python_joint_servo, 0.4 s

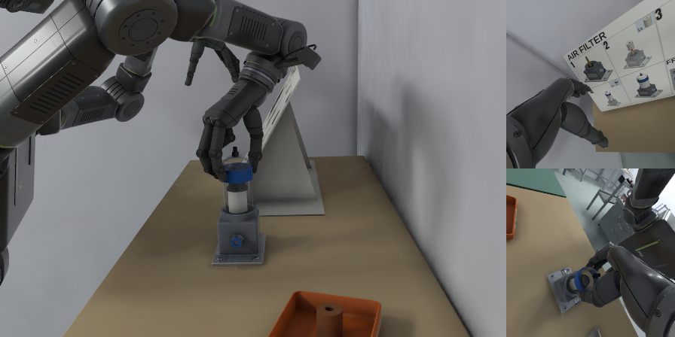R joints 139 17 -132 77 -33 112 21, 458 -173 141, 0 -1 -100, -94 -35 0, 44, tips 15 17 124, 24 76 126, 6 75 125, -10 43 56, -22 42 51. L joints 93 50 -31 102 67 -115 33, 504 320 238, 0 0 -100, -100 0 0, 96, tips 15 12 123, 21 -106 124, 4 -106 125, -13 -107 122, -28 -104 102. Torso joints 180. Base. Camera 309 -964 357, 21 94 -26, 97 -23 -4
right.servo_j([2.431, 0.297, -2.301, 1.345, -0.582, 1.948, 0.367])
right.gripper.move(0.044)
right.move_thumb(0.015, 0.017, 0.124)
right.move_index(0.024, 0.076, 0.126)
right.move_middle(0.006, 0.075, 0.125)
right.move_ring(-0.010, 0.043, 0.056)
right.move_little(-0.022, 0.042, 0.051)
left.servo_j([1.619, 0.876, -0.547, 1.786, 1.161, -2.010, 0.572])
left.gripper.move(0.096)
left.move_thumb(0.015, 0.012, 0.123)
left.move_index(0.021, -0.106, 0.124)
left.move_middle(0.004, -0.106, 0.125)
left.move_ring(-0.013, -0.107, 0.122)
left.move_little(-0.028, -0.104, 0.102)
torso.move(0.180)
base.move(0.000, 0.000, 0.000)

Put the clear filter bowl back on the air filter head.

right.servo_j([2.389, 0.543, -2.230, 1.388, -0.386, 1.682, 1.177])
right.gripper.move(0.029)
right.move_thumb(0.018, 0.042, 0.118)
right.move_index(0.023, 0.062, 0.123)
right.move_middle(0.006, 0.065, 0.122)
right.move_ring(-0.011, 0.042, 0.056)
left.servo_j([1.615, 0.878, -0.547, 1.788, 1.161, -2.008, 0.572])
torso.move(0.181)
